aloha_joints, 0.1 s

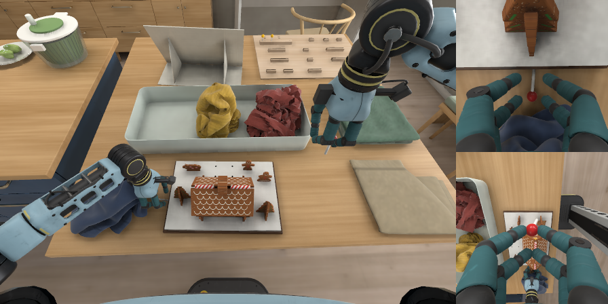R joints 89 56 -72 120 -82 105 64, 400 -197 351, 0 0 -100, -100 0 0, 12, tips 19 -14 131, 19 15 131, -19 7 128, -19 -7 129. L joints 19 46 -44 101 50 -81 36, 404 229 27, -1 -9 -100, -100 3 1, 28, tips 19 22 131, 19 -22 131, -19 -22 131, -19 22 131. Torso joints 838. Base. Head 0 55. Camera 126 0 687, 57 0 -82, 0 -100 0
[0.332, 0.803, -0.774, 1.769, 0.874, -1.412, 0.632, 0.25, 0.019, 0.022, 0.131, 0.019, -0.022, 0.131, -0.019, -0.022, 0.131, -0.019, 0.022, 0.131, 1.549, 0.982, -1.262, 2.095, -1.439, 1.827, 1.126, 0.11, 0.019, -0.014, 0.131, 0.019, 0.015, 0.131, -0.019, 0.007, 0.128, -0.019, -0.007, 0.129, 0.838, 0.000, 0.000, 0.000, 0.001, 0.961]

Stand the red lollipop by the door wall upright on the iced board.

[0.326, 0.792, -0.782, 1.746, 0.862, -1.391, 0.625, 0.24, 0.019, 0.022, 0.131, 0.019, -0.022, 0.131, -0.019, -0.022, 0.131, -0.019, 0.021, 0.131, 1.549, 0.983, -1.262, 2.095, -1.439, 1.827, 1.126, 0.00, 0.019, -0.007, 0.129, 0.019, 0.005, 0.127, -0.019, 0.005, 0.127, -0.019, -0.005, 0.128, 0.838, 0.000, 0.000, 0.000, 0.000, 0.961]
